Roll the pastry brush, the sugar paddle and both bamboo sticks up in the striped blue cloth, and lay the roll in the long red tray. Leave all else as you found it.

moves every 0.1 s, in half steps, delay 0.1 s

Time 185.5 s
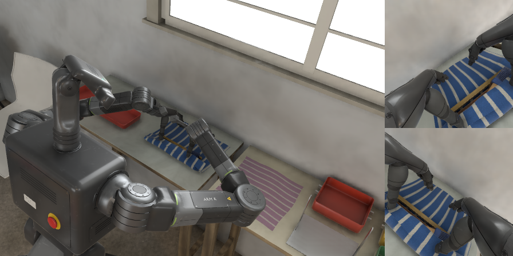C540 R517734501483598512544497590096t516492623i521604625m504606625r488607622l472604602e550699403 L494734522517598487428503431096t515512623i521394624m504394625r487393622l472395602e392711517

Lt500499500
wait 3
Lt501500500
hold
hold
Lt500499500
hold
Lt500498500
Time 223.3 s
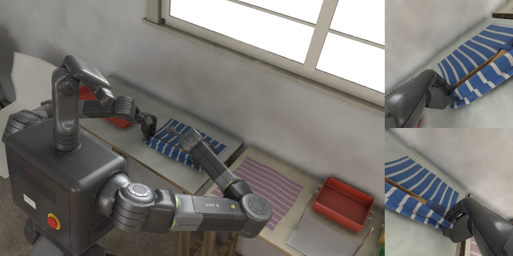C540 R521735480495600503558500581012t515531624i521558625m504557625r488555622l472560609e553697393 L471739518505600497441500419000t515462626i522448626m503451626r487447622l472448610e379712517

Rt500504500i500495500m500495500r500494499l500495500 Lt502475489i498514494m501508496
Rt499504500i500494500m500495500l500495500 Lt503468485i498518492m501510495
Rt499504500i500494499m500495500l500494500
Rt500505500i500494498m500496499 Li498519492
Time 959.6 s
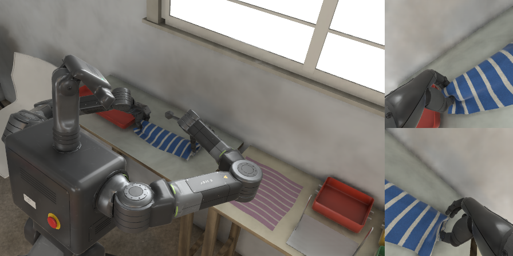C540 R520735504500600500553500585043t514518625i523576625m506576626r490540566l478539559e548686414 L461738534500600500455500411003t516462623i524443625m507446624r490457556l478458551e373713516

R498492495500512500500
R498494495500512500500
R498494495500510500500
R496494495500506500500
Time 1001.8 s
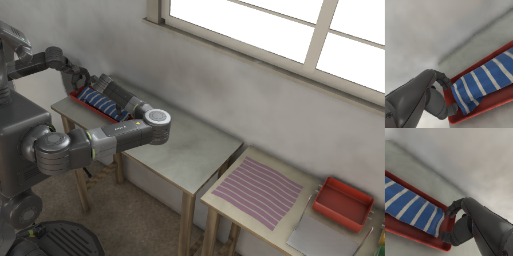C540 R443731545500600500567500574042t515519625i524576625m506575625r490540566l479539559e481684468 L385730588500600500447500415043t515482624i524425625m506425625r490459566l479460559e297706558

R501476498 L499476497
R501478498 L499478497
R501480498 L499482497
R500484496 L501484498
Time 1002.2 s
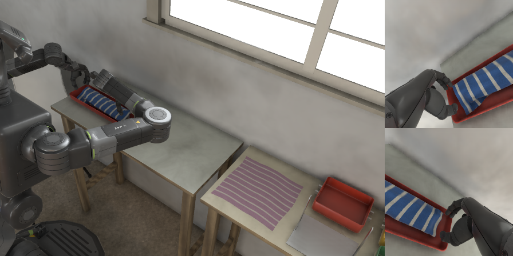C540 R444726545500600499567501574042t515519625i524576625m506575625r490540566l479539559e481682468 L385726588500600500447500415043t515482624i524425625m506425625r490459566l479460559e298705559

R500488496 L501488498e500490504
R500490496 L501490498
hold
hold
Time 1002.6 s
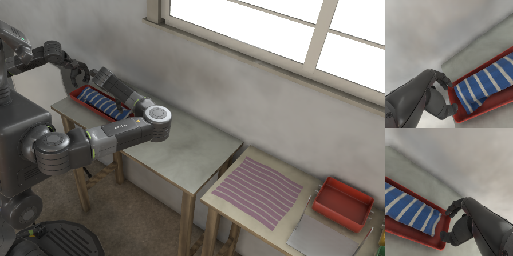C540 R444724544500600500567501574042t515519625i524576625m506575625r490540566l479539559e482681468 L385724588499600500447500415043t515482624i524425625m506425625r490459566l479460559e298703560

hold
hold
hold
R502494496503496499500t500497500i500502500m500502500 L497494496503502499500t500503500i500497500m500496500
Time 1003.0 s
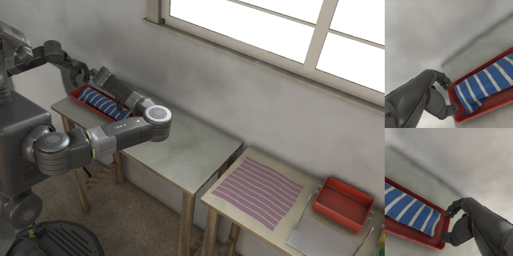C540 R444724544500600499567501574042t515519625i524576625m506575625r490540566l479539559e482681468 L385724588499600500447500415043t515482624i524425625m506425625r490459566l479460559e298703560

R504490493503494499500t500492500i500508500m500508500 L495490497503504499500t500508500i500491500m500491500
R506482489504488497500t500487500i500513500m500513500 L492482498504510497500t500514500i500486500m500486500
R507476486504484497500t500483500i500516500m500516500 L490474497504514497500t500517500i500483500m500484500
R510468481505480496500t500482499i500514500m500517500 L486466497506518497500t500518500i500484500m500483500
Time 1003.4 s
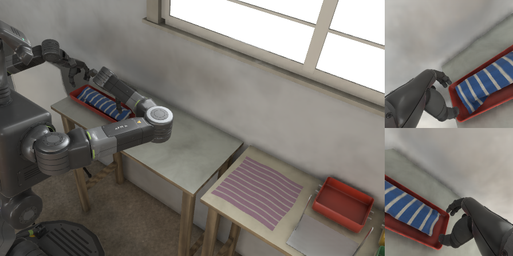C540 R444722543501600501563498578062t515509625i524586626m507586625r490540566l479539559e483680466 L384722588501600502443502418065t515493624i524413626m506413625r490459566l479460559e297703560

R512462477505476496500t500482498i500516499m500517500 L482462495506522497500t500517499i500485499m500483500
R514460469506472494500i500512499m500512500 L478460495507524495500
R517458464508470493500e529478441 L474460493507526495500i500495499
R520462454506470492500 L474462489509526496500
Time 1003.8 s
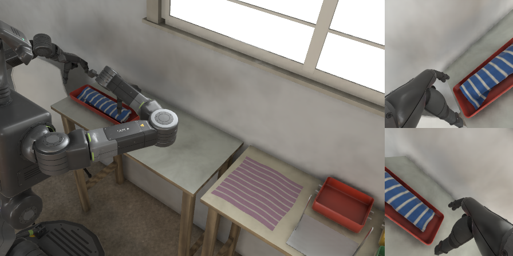C540 R447715539504600505549493587096t515488623i524605624m507605626r490540566l479539559e487678459 L380715588504600506432507427096t515512623i524395625m506394625r490459566l479460559e290699558

R524462447506472492500 L472462485510528498500
R525462441505472491500 L471462482510528498500
R525464441505474491500 L472464481508526498500
R524466442505474491500 L471466482509524496500
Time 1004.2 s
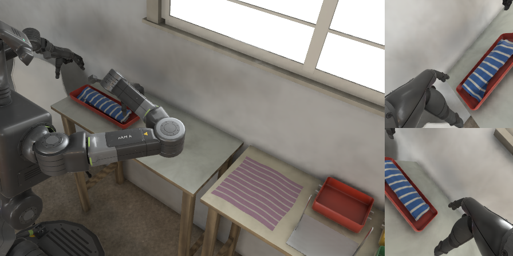C540 R452707529509599511530487594096t515488623i524604625m507606626r490540566l479539559e493674444 L375707585507599512419513442096t515512623i524395624m506394625r490459566l479460559e281694555

R522470446506476494500 L472468485508524498500
R520472454505480496500 L473474486508522498500
R515478463503484495500 L480478487505516498500
R511482474502488496500 L485484490504512500500
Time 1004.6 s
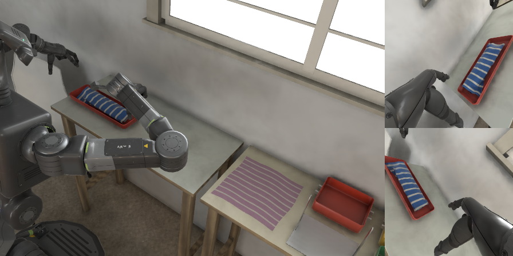C540 R456702520511598516515483597096t515488623i524604625m507606626r490540566l479539559e496674428 L370702583511598516412517456096t515512623i524395624m506394625r490459566l479460559e273689550

R508488481502492496500 L490488493503508499500
L495492497
R500496496500498500500
R499498497
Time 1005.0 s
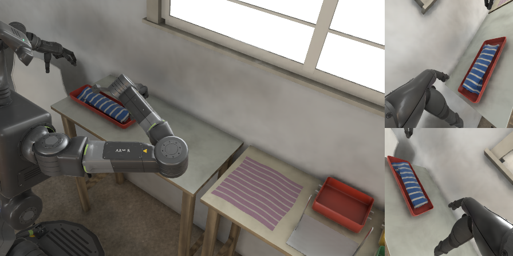C540 R458700517512598517509481598096t515488623i524604625m507606626r490540566l479539559e496673422 L368700582512598517410518461096t515512623i524395624m506394625r490459566l479460559e269687548

L499498497
hold
hold
hold
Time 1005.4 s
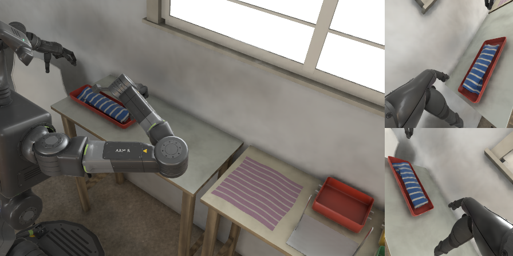C540 R458700517512598517509482598096t515488623i524604625m507606626r490540566l479539559e496673422 L368700582512598517410518461096t515512623i524395624m506394625r490459566l479460559e269686548

hold
hold
hold
hold
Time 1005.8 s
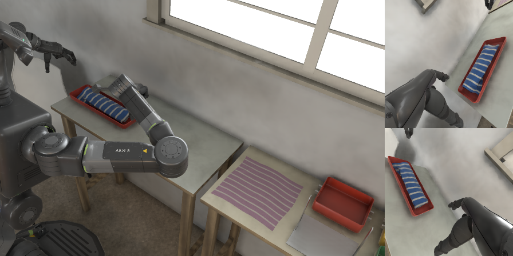C540 R458700517512598517509482598096t515488623i524604625m507606626r490540566l479539559e496673422 L368700582512598517410518460096t515512623i524395624m506394625r490459566l479460559e269686548

hold
hold
hold
hold
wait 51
done
